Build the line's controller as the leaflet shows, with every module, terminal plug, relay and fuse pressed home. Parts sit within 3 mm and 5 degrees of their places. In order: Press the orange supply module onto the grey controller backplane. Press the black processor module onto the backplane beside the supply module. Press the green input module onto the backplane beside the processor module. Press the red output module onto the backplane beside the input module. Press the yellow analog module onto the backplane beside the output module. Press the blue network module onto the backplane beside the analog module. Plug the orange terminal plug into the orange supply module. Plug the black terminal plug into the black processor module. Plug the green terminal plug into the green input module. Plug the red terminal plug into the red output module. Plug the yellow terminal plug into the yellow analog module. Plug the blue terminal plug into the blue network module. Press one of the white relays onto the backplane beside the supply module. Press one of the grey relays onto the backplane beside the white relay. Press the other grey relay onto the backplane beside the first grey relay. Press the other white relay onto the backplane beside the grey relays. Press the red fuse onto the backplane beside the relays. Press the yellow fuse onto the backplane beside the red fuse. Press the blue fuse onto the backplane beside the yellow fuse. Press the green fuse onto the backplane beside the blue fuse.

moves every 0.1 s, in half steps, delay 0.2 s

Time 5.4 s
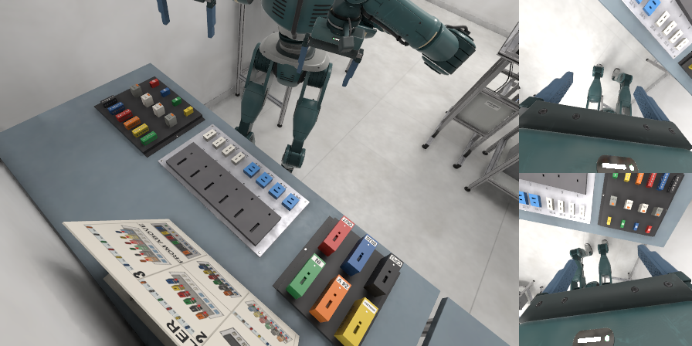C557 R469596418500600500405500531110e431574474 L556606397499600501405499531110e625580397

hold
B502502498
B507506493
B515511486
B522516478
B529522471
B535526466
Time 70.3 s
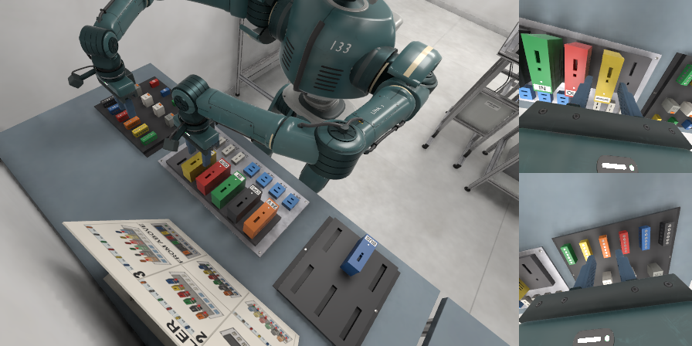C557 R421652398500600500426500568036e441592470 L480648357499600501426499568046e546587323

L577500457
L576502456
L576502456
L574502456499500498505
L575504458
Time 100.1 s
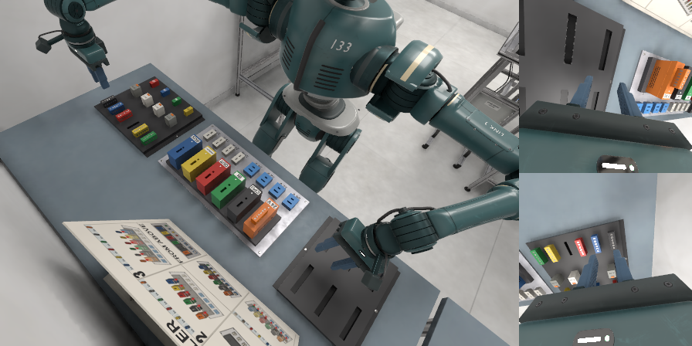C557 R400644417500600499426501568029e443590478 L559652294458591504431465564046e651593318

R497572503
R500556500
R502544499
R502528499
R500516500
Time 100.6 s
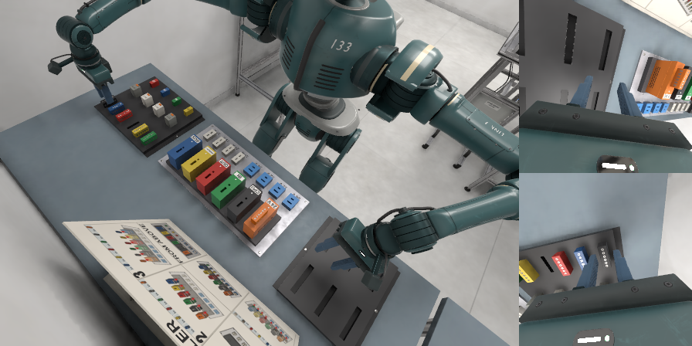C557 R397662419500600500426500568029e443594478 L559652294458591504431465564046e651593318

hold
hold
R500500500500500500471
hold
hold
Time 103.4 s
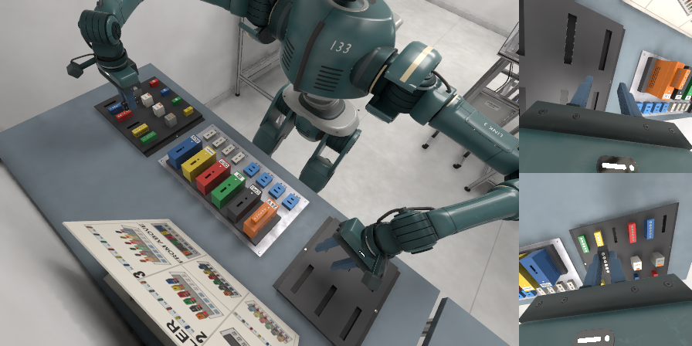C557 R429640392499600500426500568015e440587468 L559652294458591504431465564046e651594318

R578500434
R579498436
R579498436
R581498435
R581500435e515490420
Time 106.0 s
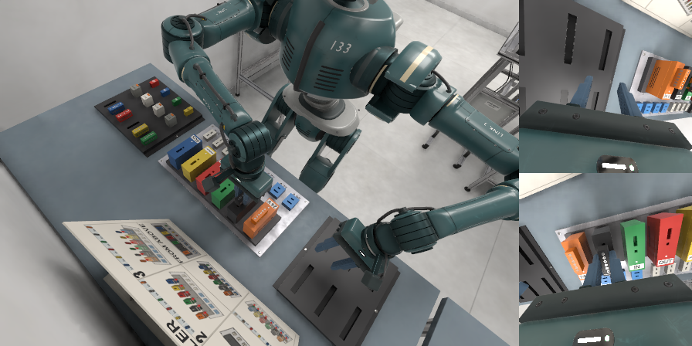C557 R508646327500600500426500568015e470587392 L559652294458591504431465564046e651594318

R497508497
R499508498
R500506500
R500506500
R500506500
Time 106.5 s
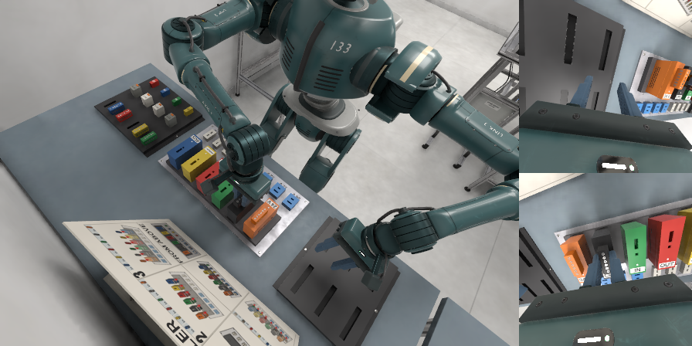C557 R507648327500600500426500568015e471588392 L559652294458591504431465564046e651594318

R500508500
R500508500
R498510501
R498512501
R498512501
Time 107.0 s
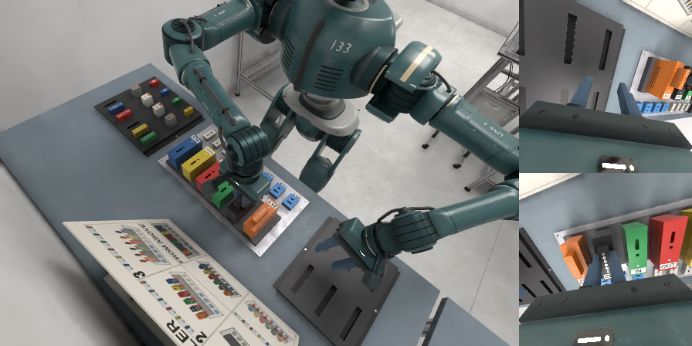C557 R508648327500600499426500568015e471589392 L559652294458591504431465564046e651594318

R500514500
R500514500
R498514501
R498514501
R498516501
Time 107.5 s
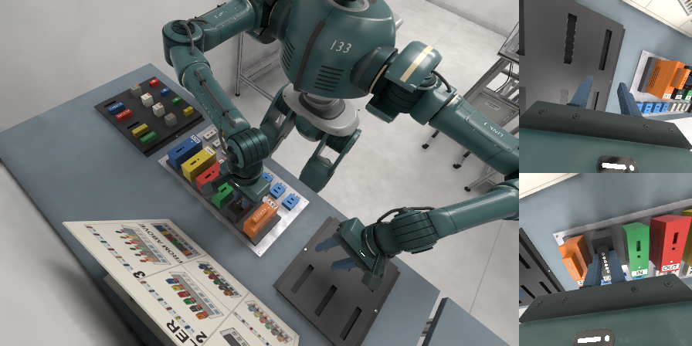C557 R508650327500600499426500568015e471590392 L559652294458591504431465564046e651594318

R498518501
hold
hold
R498514501
R499508503
R499502503
R498498501
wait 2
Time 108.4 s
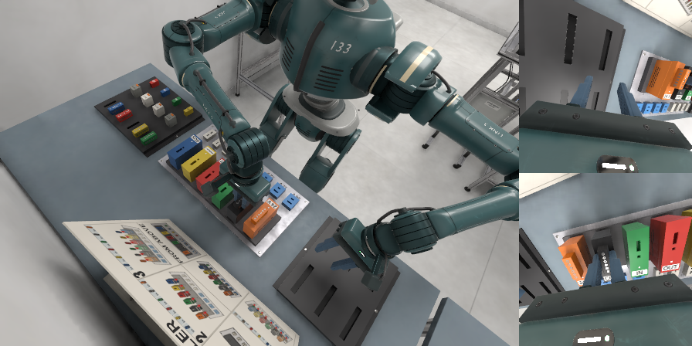C557 R508650327500600499426500568015e470590392 L559652294458591504431465564046e651594318

R498498501500500500515
R498498501500500500513
hold
hold
hold
hold
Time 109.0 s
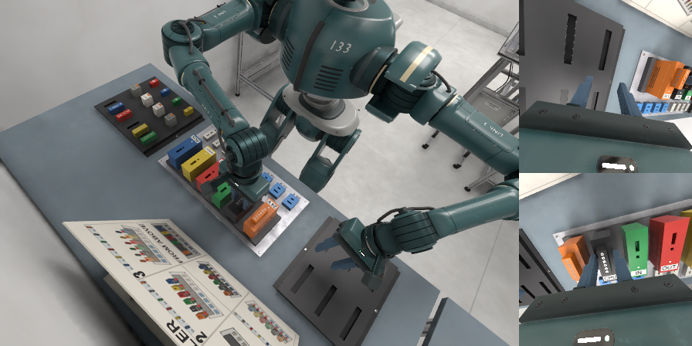C557 R507649327500600499426500568028e470590392 L559652294458591504431465564046e651594318

R501490502
R499480503
R492468507e495476504
R483464514
R465470528
R445482540
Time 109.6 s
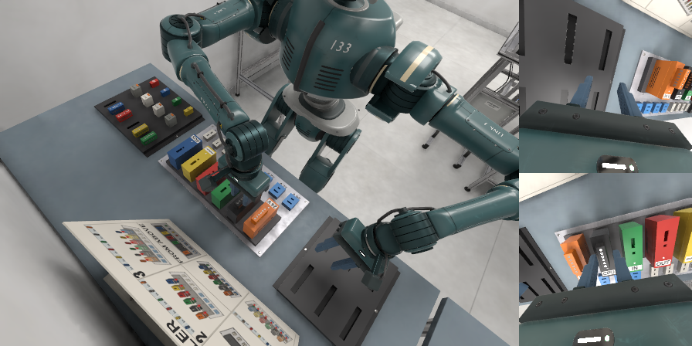C557 R506644328500600499426500568028e470587393 L559652294458591504431465564046e651594318

R431492553
R425498561
R419502565e441496573
R419502565503500501504
R419500565
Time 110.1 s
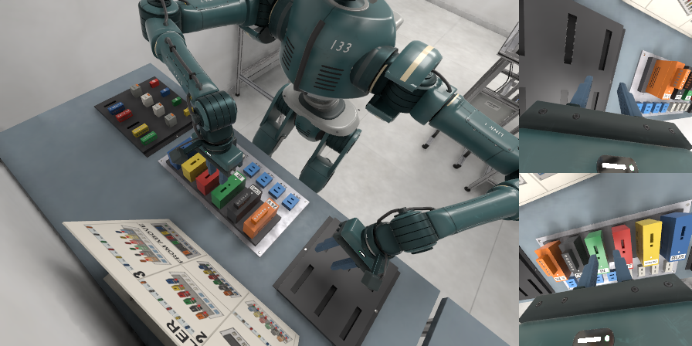C557 R490641341500600499426501568028e457585406 L559652294458591504431465564046e651594318

R419500565
R417500563500500500497
R417500563e469500583
R418500565
R416498566
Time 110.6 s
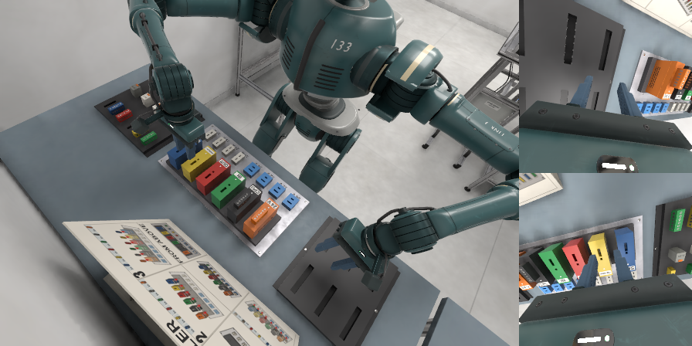C557 R468641358499600499426500568029e444585427 L559652294458591504431465564046e651593318

R418500565
R419502563502500499500
R417508563e495502571
R423518557500500500504
R445544540
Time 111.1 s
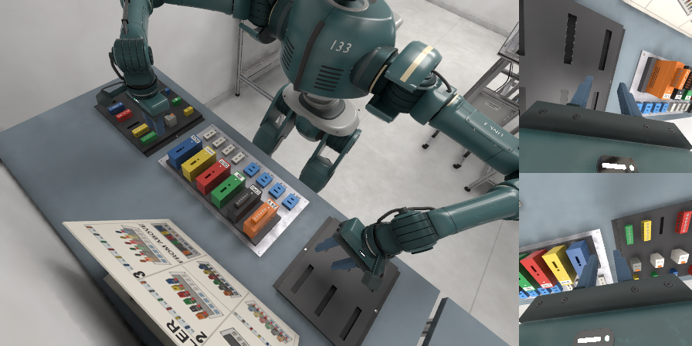C557 R446641375500600500426500567029e439587448 L559652294458591504431465564046e651594318

R471572522501500502497
R490582507
R498572501
R500556500500500500500
R500542500
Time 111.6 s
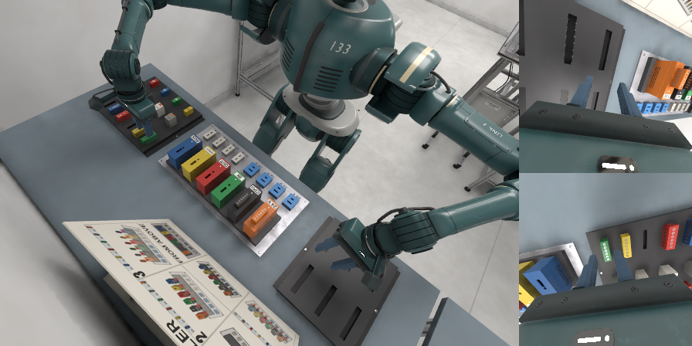C557 R436656383499600500426500567030e439592458 L559652294458591504431465564046e652594318

R500528500e500504494
R500516500
R500508500
hold
hold
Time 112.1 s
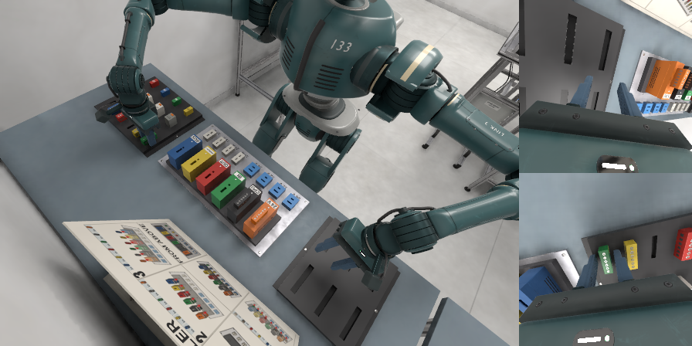C557 R436665383500600500426500567030e439595456 L559652294458591504431465564046e651593318

R500498500500500500470
hold
hold
hold
hold
hold
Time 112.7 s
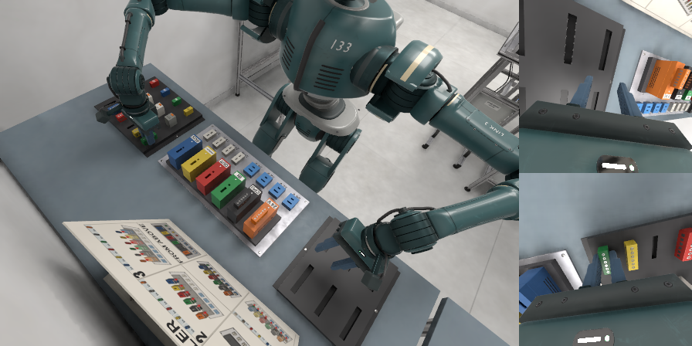C557 R436665383500600500426500567016e439595456 L559652294458591504431465564046e651593318

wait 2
R500494500
R500486500
R500474500
R500464500
R500448500
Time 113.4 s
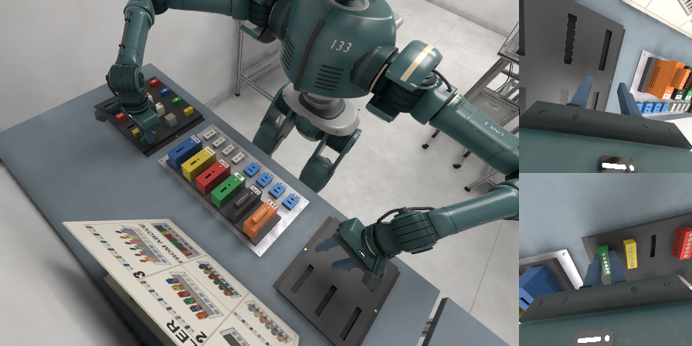C557 R436663383499600500426500567015e439595457 L559652294458591504431465564046e651593318

R502436499
R507426496
R519422486
R542442466e502470466
R564468449 Le500500500
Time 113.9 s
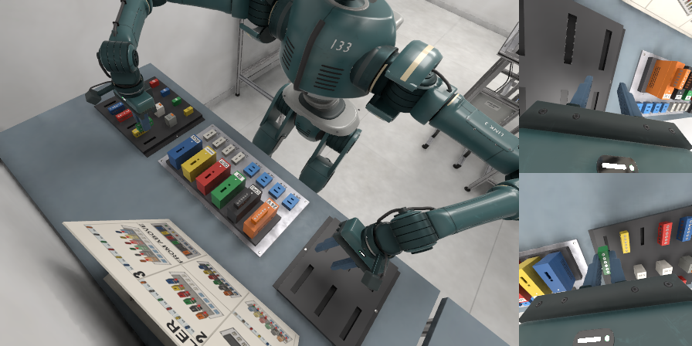C557 R437647382499600499426500568015e439590458 L559652294458591504431465564046e651593318

R578488440
R582496439
R582502439
R581498435
R581500437
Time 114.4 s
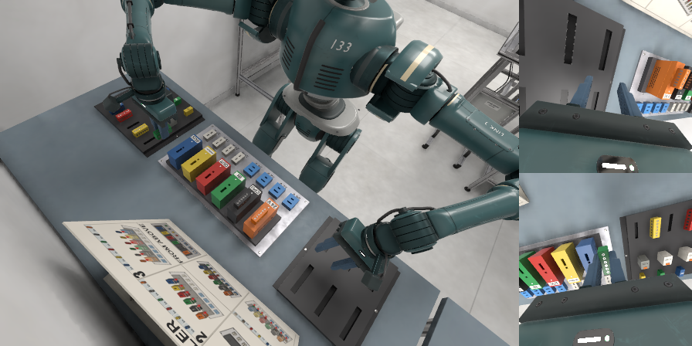C557 R455641368499600500426499567015e440585444 L559652294458591504431465564046e651593318

R584500439
R580500440
R578500440e537494424
R578500440
R575498443
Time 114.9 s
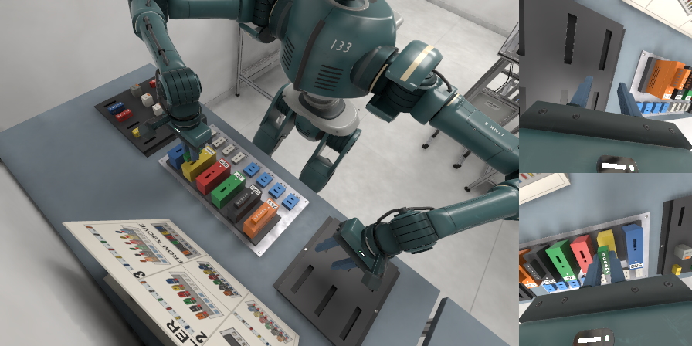C557 R477641352499600500426499567015e446585422 L559652294458591504431465564046e651593318

R566502450
R554508458
R539516469
R527522479
R514522490
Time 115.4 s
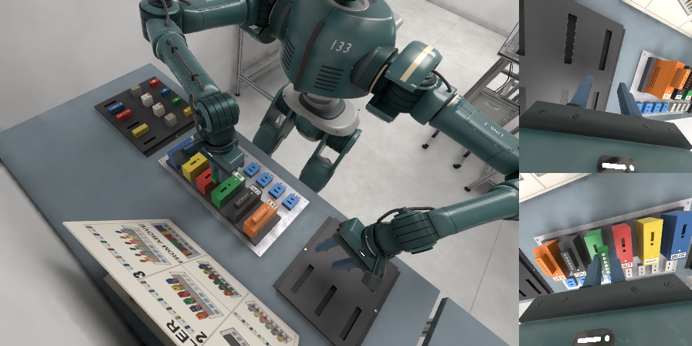C557 R494642338499600500426500567015e457585405 L559652294458591504431465564046e651594318

R505516496e505502494
R499508498
hold
hold
hold
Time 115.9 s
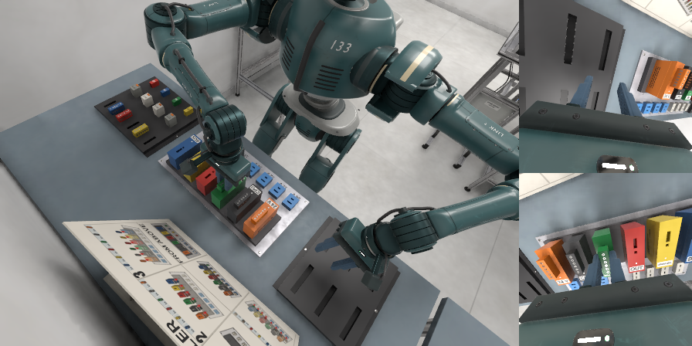C557 R497646336500600500426500567015e460587401 L559652294458591504431465564046e651594318

R501504502
R501508502
R500508500
R500506500
R500506500
R500506500
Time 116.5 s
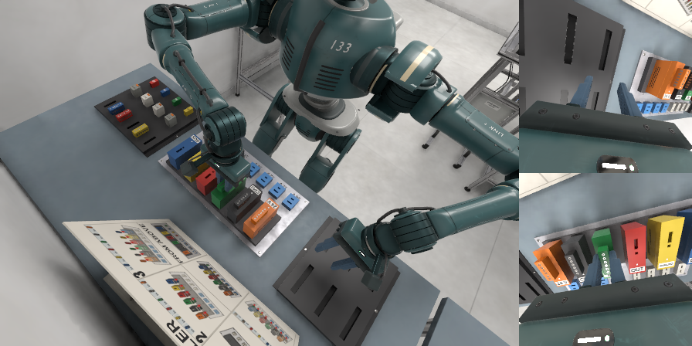C557 R497647336500600500426500567015e460587402 L559652294458591504431465564046e651594318

R498506501
R498508501
R498508501
R499510503
R499512503
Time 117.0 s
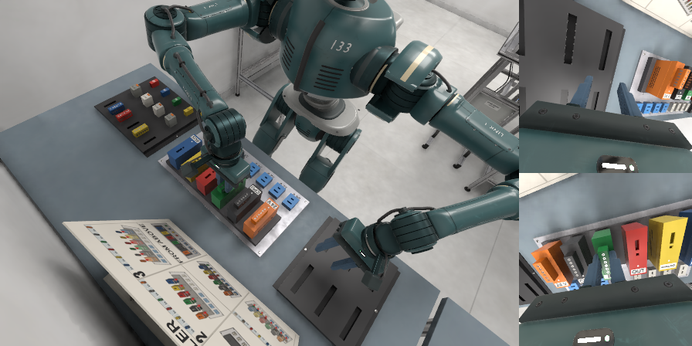C557 R497648336500600499426500567015e460588401 L559652294458591504431465564046e651594318

R499512503
R499514503
R498516501
R498516501
R499512503
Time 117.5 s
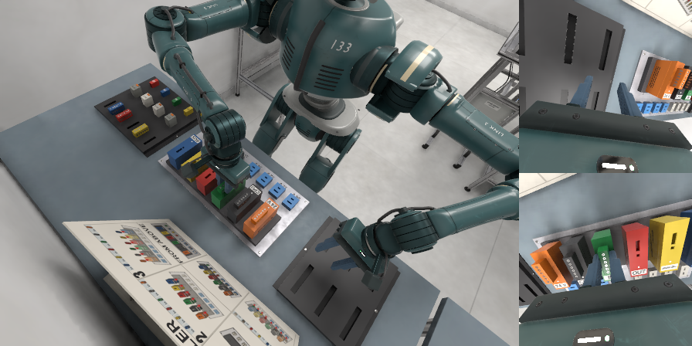C557 R497649336500600499426500568015e460589402 L559652294458591504431465564046e651594318

R499514503
R501516502
hold
hold
R499510503
R499506503
R499500503
R501496502
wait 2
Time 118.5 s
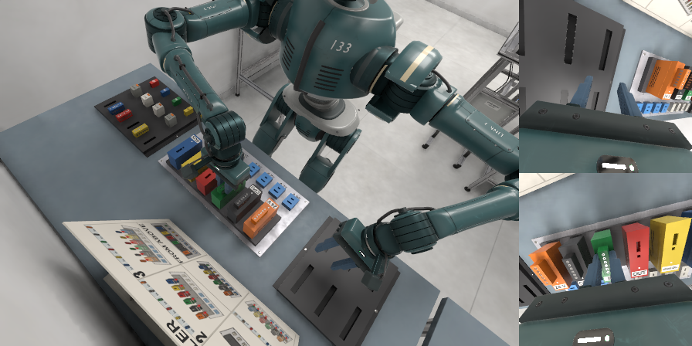C557 R497650336500600499426500568015e460589401 L559653294458591504431465564046e651594318

R501494502500500500515
R501494502500500500513
hold
R500500500
hold
hold
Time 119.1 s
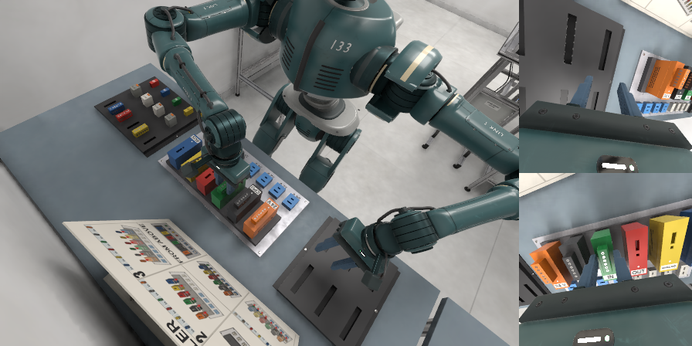C557 R497649337500600499426500568028e460589402 L559652294458591504431465564046e651594318

hold
R500492500
R499482503
R492470507
R481464514
R466470525e476478530
R449482539
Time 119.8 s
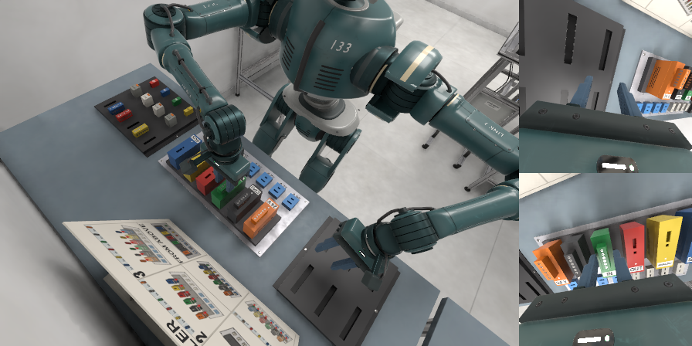C557 R496645337500600499426500568028e459587402 L559652294458591504431465564046e651594318

R434492552
R426498558
R423500562
R421502564
R423502563e468498579
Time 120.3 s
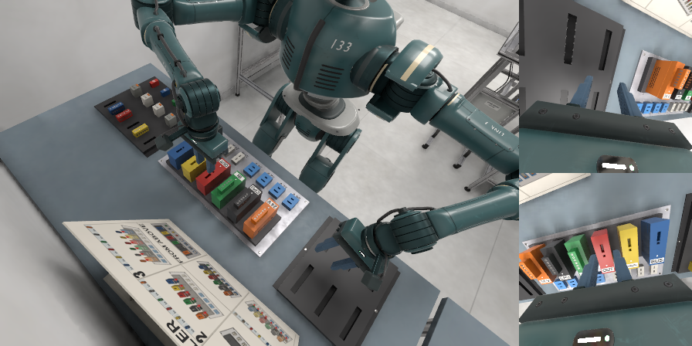C557 R482641348500600499426500568028e450584416 L558652294458591504431465564046e651593318

R423502563
R421500564
R421500564502500499505
R421500564
R423500562501500502497
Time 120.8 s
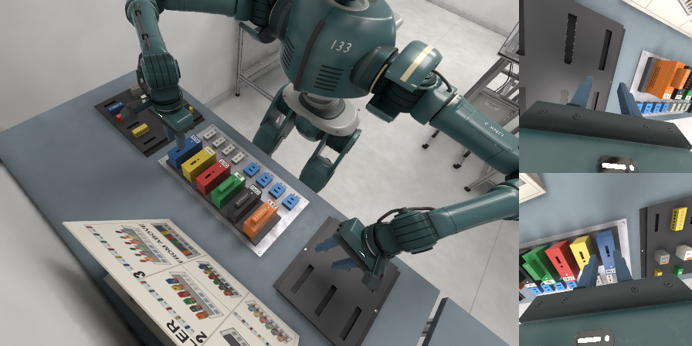C557 R461641365500600499426500568028e441585438 L559652294458591504431465564046e651593318

R423500562501500502500e496500568
R423500562
R419500563
R421502562
R419500565
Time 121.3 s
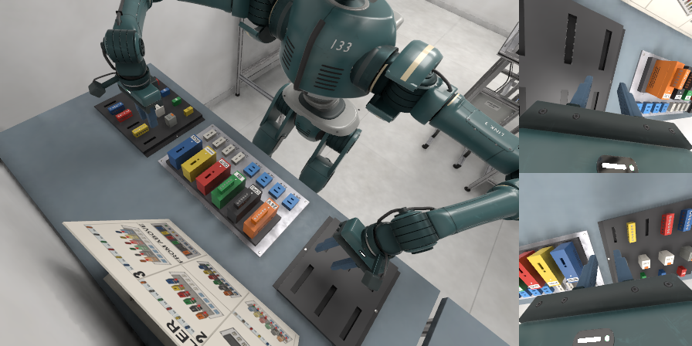C557 R441641382500600500426500567030e439587457 L559652294458591504431465564046e651593318

R423500563
R425506563
R430520557e508500533
R451548538 Le500500500
R478572517e500520508
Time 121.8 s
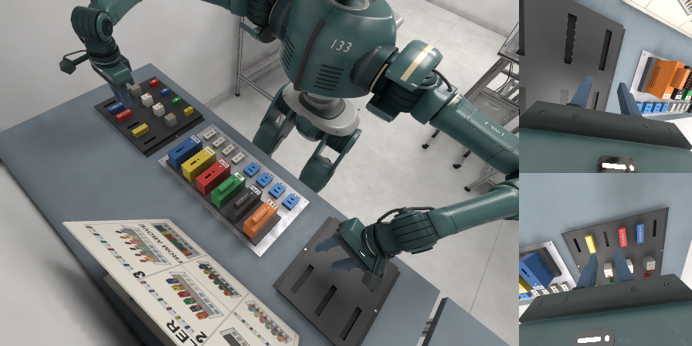C557 R420642399500600500426500567030e441589471 L559652294458591504431465564046e651593318

R495578506
R499570503
R497552499
R499542498
R499528498
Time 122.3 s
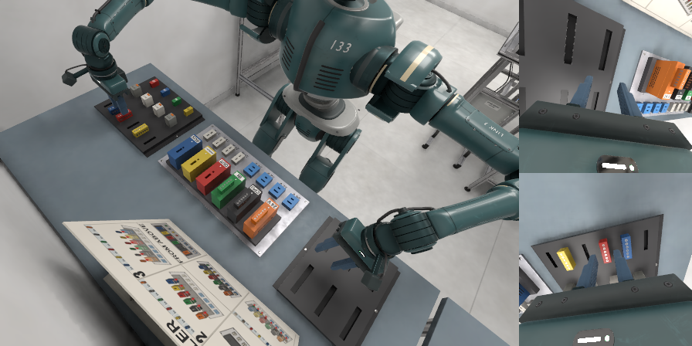C557 R413658404500600500426500567030e441593474 L559652294458591504431465564046e651594318

R500516500
R500506500
hold
hold
R500500500500500500470
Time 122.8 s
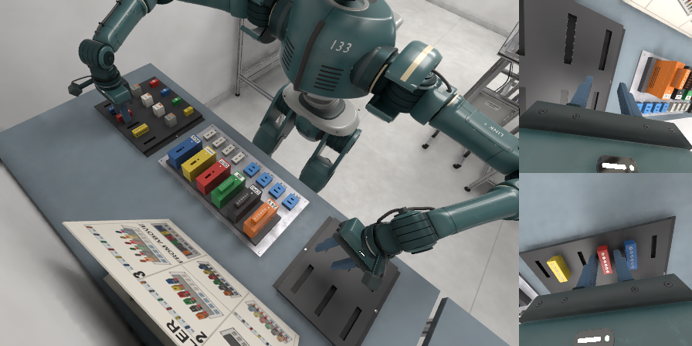C557 R413665404499600500426500567030e441595473 L559652294458591504431465564046e651594318

hold
hold
hold
hold
hold
hold
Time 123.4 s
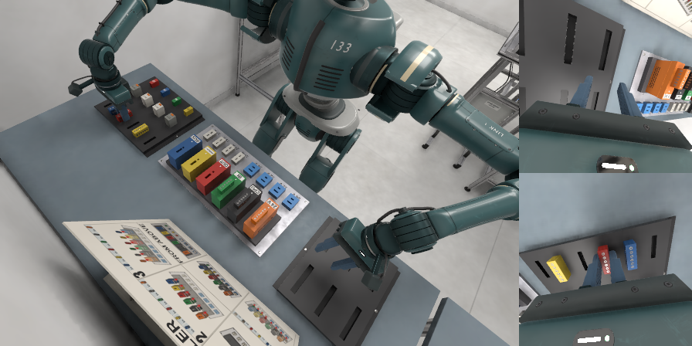C557 R413665404499600500426500567015e441595473 L559652294458591504431465564046e651594318

hold
R500494500
R500488500
R499476498
R499464498
R500450500
R502440499
